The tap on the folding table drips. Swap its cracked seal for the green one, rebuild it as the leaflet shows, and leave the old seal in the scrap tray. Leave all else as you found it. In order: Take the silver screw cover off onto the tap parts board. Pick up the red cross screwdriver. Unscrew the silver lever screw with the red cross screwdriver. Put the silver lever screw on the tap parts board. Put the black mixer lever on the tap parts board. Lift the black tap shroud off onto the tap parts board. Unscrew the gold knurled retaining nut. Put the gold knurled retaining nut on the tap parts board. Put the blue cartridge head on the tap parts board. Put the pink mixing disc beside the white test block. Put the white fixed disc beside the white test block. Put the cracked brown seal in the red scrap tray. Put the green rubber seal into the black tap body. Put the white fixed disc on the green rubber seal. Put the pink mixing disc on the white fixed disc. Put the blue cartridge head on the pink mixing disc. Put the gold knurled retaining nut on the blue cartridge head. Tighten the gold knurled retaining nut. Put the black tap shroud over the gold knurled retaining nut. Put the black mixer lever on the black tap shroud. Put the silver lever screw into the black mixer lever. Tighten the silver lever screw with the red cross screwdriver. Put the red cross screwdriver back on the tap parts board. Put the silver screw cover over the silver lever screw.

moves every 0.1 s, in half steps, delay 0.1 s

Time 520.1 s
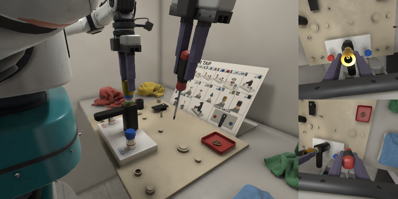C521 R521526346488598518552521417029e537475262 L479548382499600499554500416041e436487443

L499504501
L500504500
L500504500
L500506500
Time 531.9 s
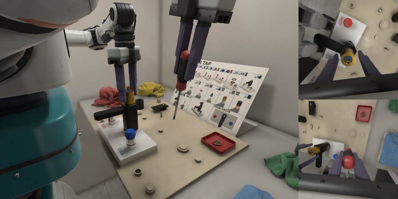C521 R521526346488598518552521417029e537475262 L480556382501600500537500593062e438504443

L501500499500440500500
L501500501500440500500
L501500501500440500500
L500500500500440500500
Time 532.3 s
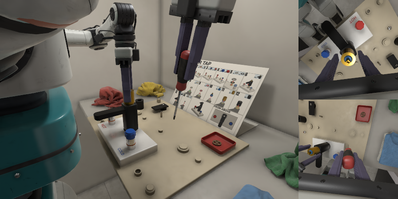C521 R521526346488598518552521417029e537475262 L481556383501600500491500600062e438504443

L500500497500440500500
L501500499500440500500
L500500500500440500500
L499500501500440500500
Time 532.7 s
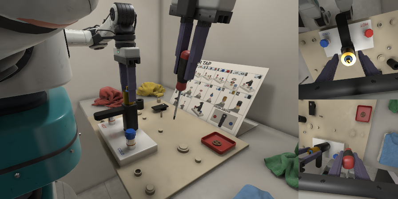C521 R521526346488598518552521417029e537475262 L481556383501600500447500585062e438504443

L500500500501440499500
L500500500501440499500
L500500500500440500500
L500500500499440501500
